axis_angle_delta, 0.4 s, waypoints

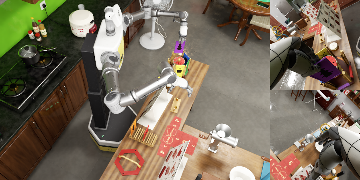R 559 -399 643, 0 0 -100, 100 0 0, 104, tips 9 -10 133, 25 112 135, 6 113 135, -11 113 131. L 600 431 313, 1 -6 -100, -12 99 -6, 0, tips 17 -43 134, 26 -59 136, 7 -59 135, -11 -47 60. Base. Camera 392 -1361 1898, -7 60 -80, 99 13 1

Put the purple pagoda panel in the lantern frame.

right rotation: 0.80 -0.60 -0.01 0.1; thumb: 0.0 0.0 0.0; index: 0.0 0.0 0.0; middle: 0.0 0.0 0.0
left position: -0.1 0.4 -1.0; thumb: -0.3 -1.6 -0.6; index: -0.2 0.9 -0.4; middle: -0.1 0.8 -0.4; ring: 0.0 0.0 0.0
base: 0.0 0.0 0.0
